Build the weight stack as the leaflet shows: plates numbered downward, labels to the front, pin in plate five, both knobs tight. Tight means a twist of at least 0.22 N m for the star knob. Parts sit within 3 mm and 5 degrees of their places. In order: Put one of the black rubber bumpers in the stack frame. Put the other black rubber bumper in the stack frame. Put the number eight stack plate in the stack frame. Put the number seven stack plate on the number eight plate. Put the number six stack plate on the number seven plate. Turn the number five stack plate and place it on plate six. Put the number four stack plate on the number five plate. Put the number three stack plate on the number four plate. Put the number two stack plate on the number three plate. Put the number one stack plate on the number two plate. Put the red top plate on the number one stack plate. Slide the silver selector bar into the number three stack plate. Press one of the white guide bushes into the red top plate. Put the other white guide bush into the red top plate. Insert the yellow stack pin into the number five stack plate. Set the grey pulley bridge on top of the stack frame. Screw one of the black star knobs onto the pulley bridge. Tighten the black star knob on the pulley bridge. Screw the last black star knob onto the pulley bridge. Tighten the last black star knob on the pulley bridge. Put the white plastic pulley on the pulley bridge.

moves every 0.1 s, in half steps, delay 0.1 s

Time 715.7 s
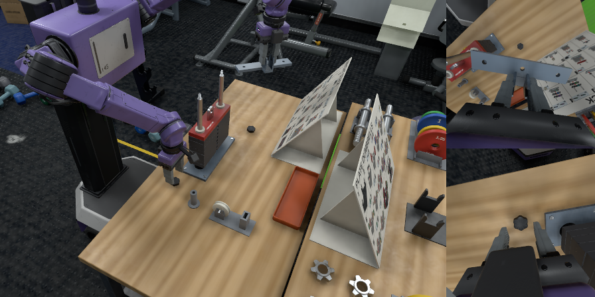C544 R471710436499600501543500590050e410602414 L545635504500600500592500539030e480587556

L483462487499460498500
L478464482499460498500
L470468471500460500500
L460474458501462502500
L447482443500464500500
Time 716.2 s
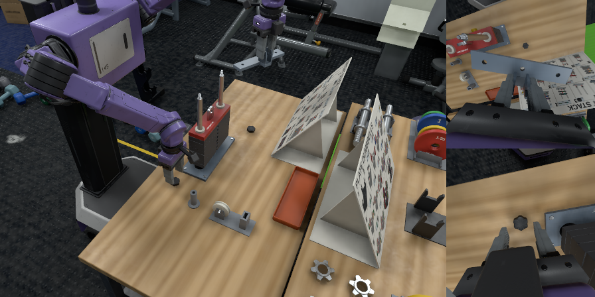C544 R471710436499600501543500590050e410602414 L540628499500600499575500566030e477585552

L437488430502468499500
L430492422500468500500
L427494420500468500500
L429496423500470500500
L432498429500474500500
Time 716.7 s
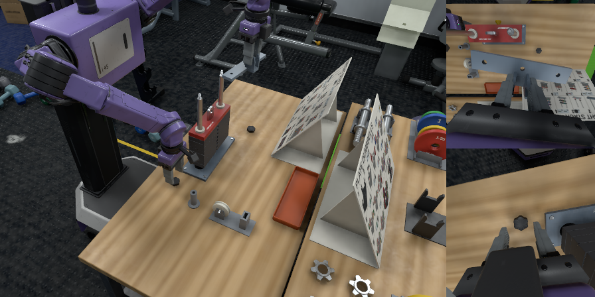C544 R471710436499600501543500590050e410602414 L526626483500600500555500584030e469585542

L436502440501480502500
L442504450500486500500
L451506463500492500500
L462506473
L477502488
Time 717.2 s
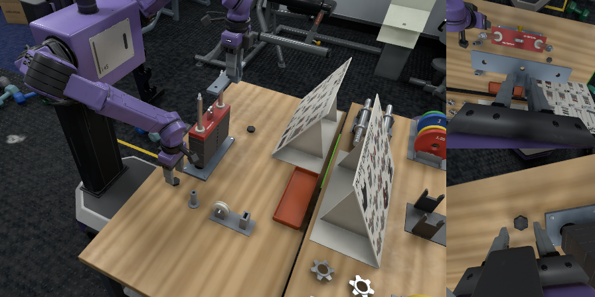C544 R471710436499600501543499590050e410602414 L514628471501600500544500590030e465586537

hold
L497496502
hold
hold
L498494501501500502500
hold
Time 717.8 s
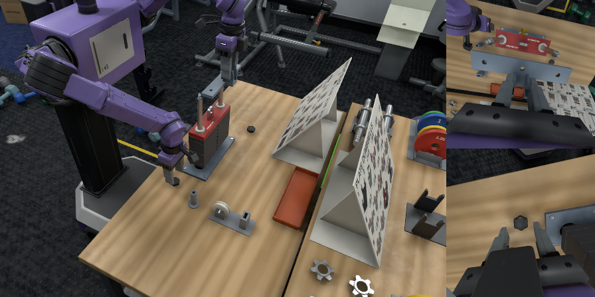C544 R471710436499600501543500590050e410602414 L512629469501600500543500590030e463585536

L496496500
L492498498
L489498497
hold
hold
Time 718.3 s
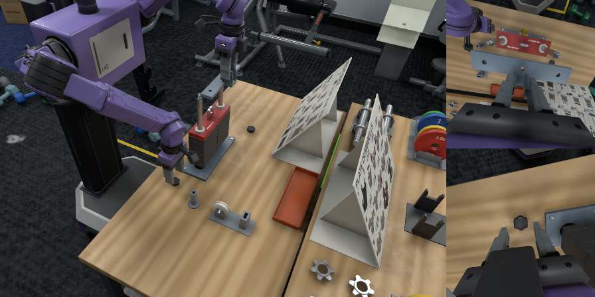C544 R471710436499600501543500590050e410602414 L511629468500600500543500590030e463586535

hold
hold
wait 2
L495494503
hold
hold
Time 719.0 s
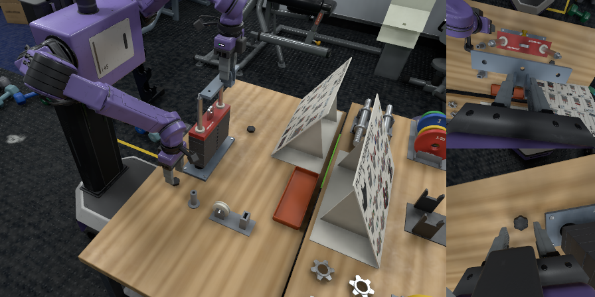C544 R471710436499600501543499590050e410602414 L510629468500600500543500590030e463585535

hold
hold
L489496509e498480517
L478496515
L469496518e489460534
L467498519
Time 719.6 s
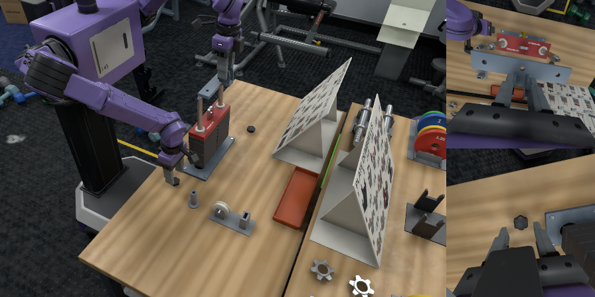C544 R471710436499600501543499590050e410601414 L508629469500600500543500590030e462582538

L470502517
L477504513
L486502508
hold
hold
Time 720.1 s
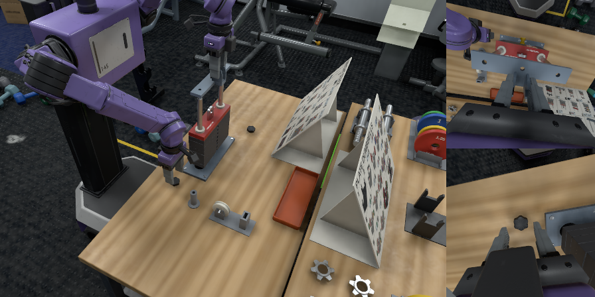C544 R471710436499600501543499590050e410601414 L503631472500600500543500590030e459576543

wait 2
L498498501
L498502501
L498506501
L498506501
L498506501
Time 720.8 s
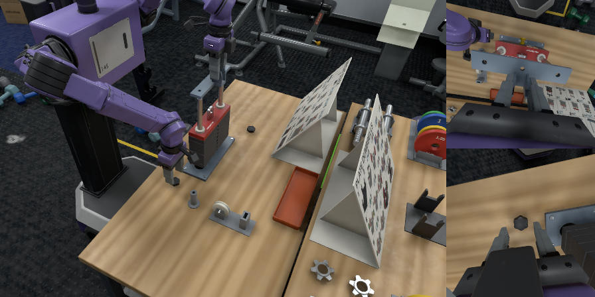C544 R471710436499600501543499590050e410601414 L503632472500600500543500590030e459576542

L498504501
L498502501
hold
hold
hold
L497500502
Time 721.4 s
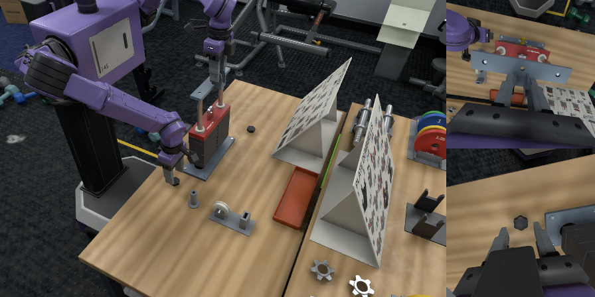C544 R471710436499600501543499590050e410601414 L503633472500600500543500590030e460577542

L497504502
L498508501
L498506501
L498506501
L498504501
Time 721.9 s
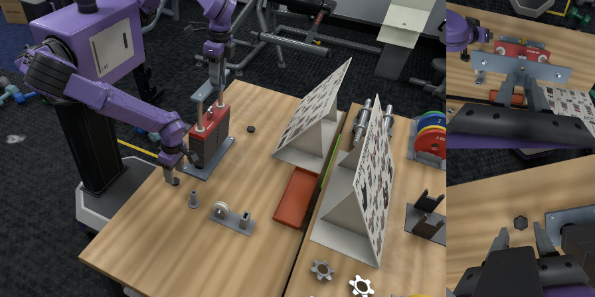C544 R471710436499600501543499590050e410601414 L503635472500600500543500590030e460577542

hold
hold
hold
L498506501500500500514
hold
hold
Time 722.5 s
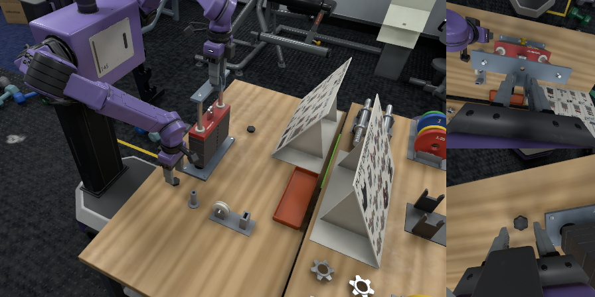C544 R471710436499600501543499590050e410601414 L503636472500600500543500590044e460577542

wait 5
L502500499
hold
hold
hold
hold
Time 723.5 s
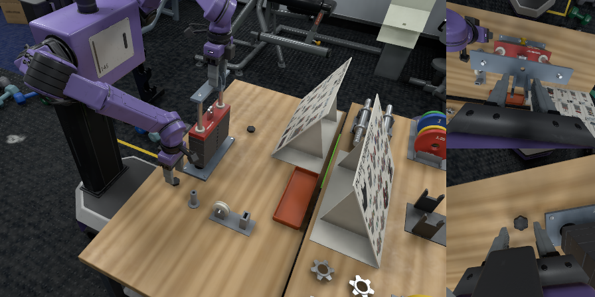C544 R471710436499600501543499590050e410601414 L503636472500600500543500590044e460577542

L500494500
L502490499
L502482499
L504474500
L508466498
L513462495
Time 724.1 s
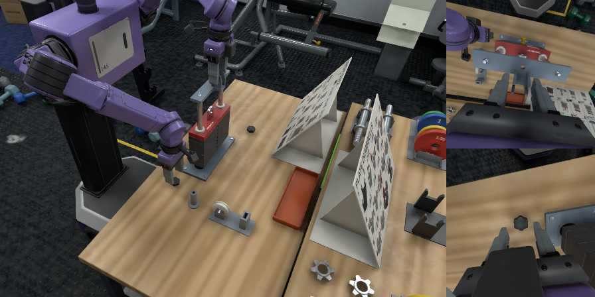C544 R471710436499600501543499590050e410601414 L504634472500600500543500590044e460577542

L520462491
L530464488
L539470487
L546476492
L552484507500498500500
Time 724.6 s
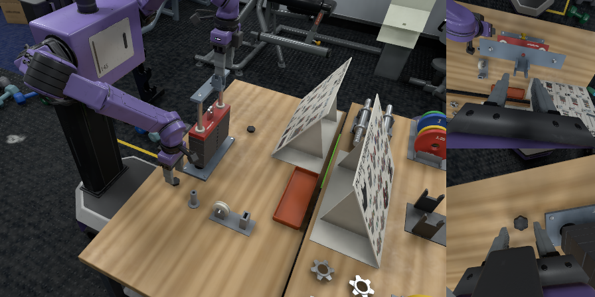C544 R471710436499600501543500590050e410601414 L509625470500600500543500590044e463583538

L560492524
L565502546500496500500
L568510563500494500506
L567516577500490500500
L565522585499488498500
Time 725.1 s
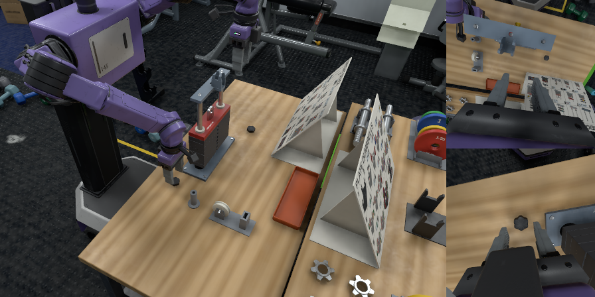C544 R471710436499600501543499590050e410601414 L522624476499600500541500591050e470590537

L560532590499488498500
L556540590500486500500
L553548592502484499500e519476565
L550552591502482499500
L543558584500482500500
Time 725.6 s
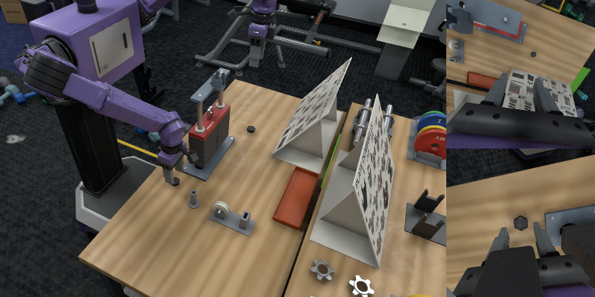C544 R471710436499600501543499590050e410601414 L535632495500600500532500595050e474582552

L536568571500480500500
L525582552500478500500
L515596535502476499500
L508606518500476500500
L503612510500476500500
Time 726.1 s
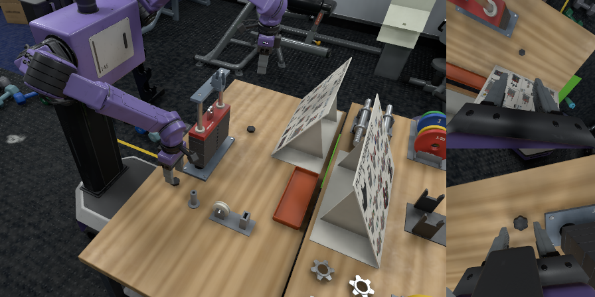C544 R471710436499600501543499590050e410601414 L542648510500600500516500599050e478581560

R500502500 L498612504500476500500
R500504500500502500500 L497610502502480499500
R498508501500504500500 L496600500499486498500
R498512501 L497594499499490498500
R498516501500506500500 L495588499
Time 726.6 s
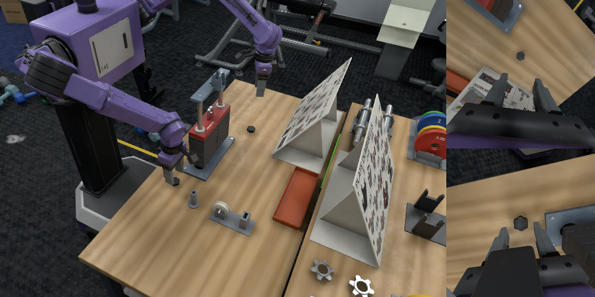C544 R471711436499600501544499590050e410602414 L542675511500600500499500600050e482588557

R500518500500506500500 L496584500
R500518500500508500500 L495580499
R500518500500508500500 L495580499e518536492
R500518500498508501500 L493580500
R500520500498508501500 L493580500
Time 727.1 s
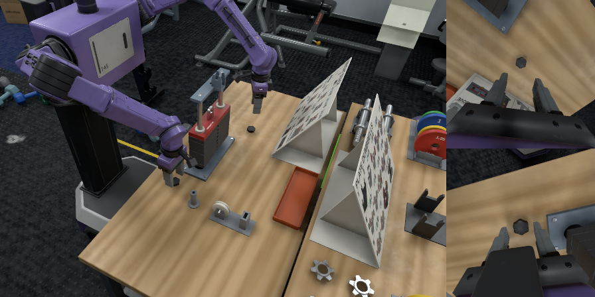C544 R470715436499600501549499587050e413603415 L541694511500600500497500600050e486596554

R501518502500506500500 L495574499
R500516500500506500500 L496564498
R498510501 L496546498
R498506501500504500500 L498530497
L499516498
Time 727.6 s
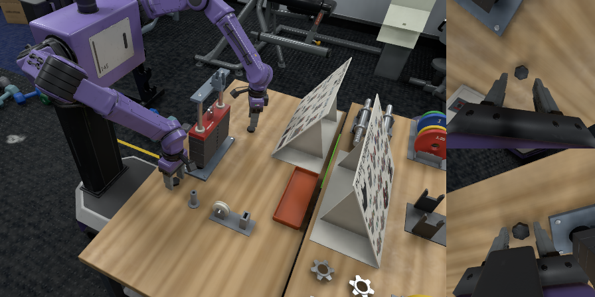C544 R471718436499600500553500585050e414605416 L540708510500600500497500600050e488603551

hold
R500500500
hold
hold
L499512503
L499524505
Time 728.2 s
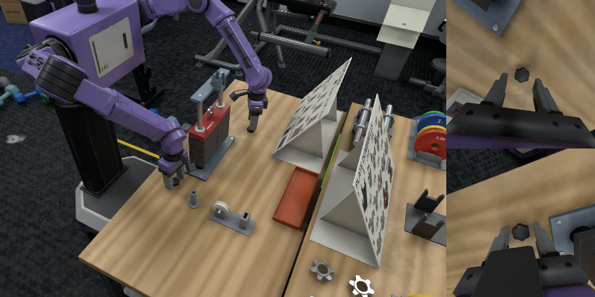C544 R470719436499600501554500584050e415605416 L540710510500600500497500600050e488604551

L499532505
L500532504
L499530503
L500524500
L500516500
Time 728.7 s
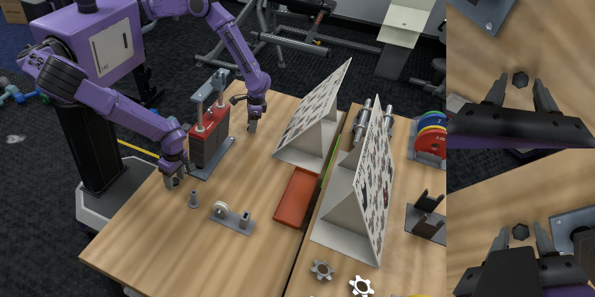C544 R471719436499600501554500584050e414605416 L540716511500600500497500600050e489608550

L500510500
hold
hold
hold
L500500500500500500495
hold
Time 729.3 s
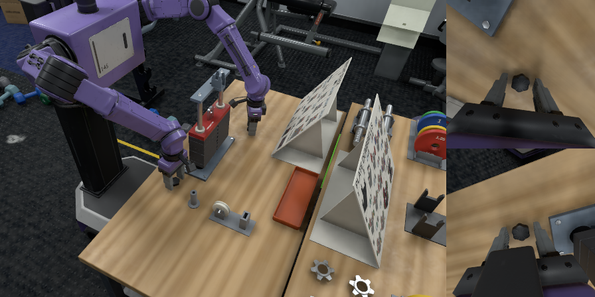C544 R470719436499600501554500584050e414605416 L540718511500600500497500600050e490610550

hold
L500500500500500500495
hold
L500500500500500500495
hold
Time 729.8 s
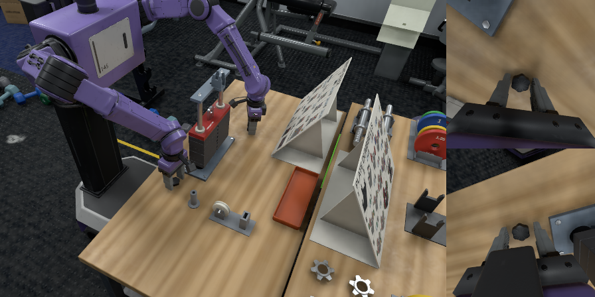C544 R470719436499600501554500584050e414605416 L540718511500600500497500600035e490610550

L498500501500500500495
hold
L501500502500500500495
hold
L500500500500500500495
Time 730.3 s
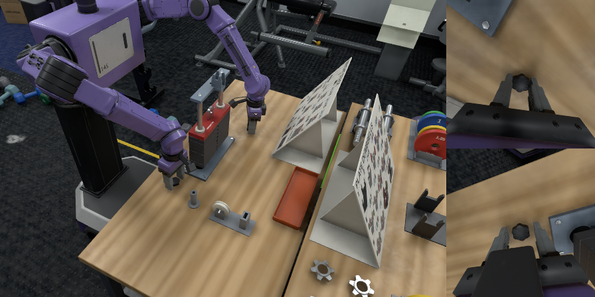C544 R470719436499600501554500584050e414605416 L540718511500600500497500600033e490610550

L500500500500500500504
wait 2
L500494500
L498488501
L498476501
L498466501
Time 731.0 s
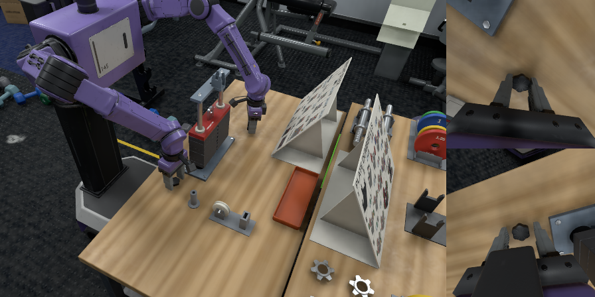C544 R471719436499600501554500584050e414605416 L540717511500600500497500600032e489608550

L500450500
L500436500500498500500
L498420501500496500500
L499408503501494502500
L501396506501492502500
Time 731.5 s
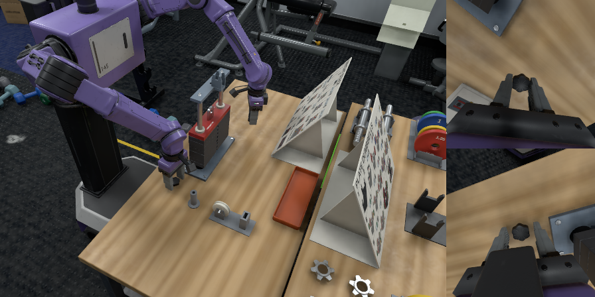C544 R471719436499600501554500584050e415605416 L540702511500600500495500600032e486598553

L502388508501490502500
L502386508500488500500e474442527
L500388507500484500500
L496398505501478502500
L492406502501472502500
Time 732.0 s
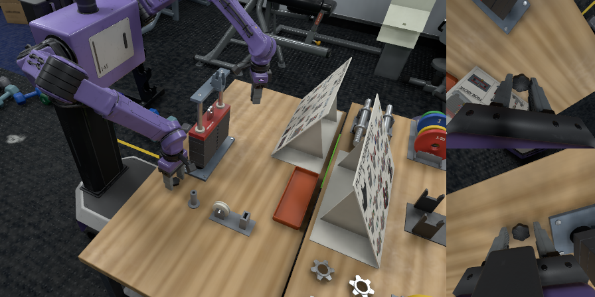C544 R470719436499600501554500584050e414605416 L540680513500600500487500599032e481588557

L490416499501468502500
L487424498500464500500
L485430497500460500500
L484432496500458500500
L484430496501458502500
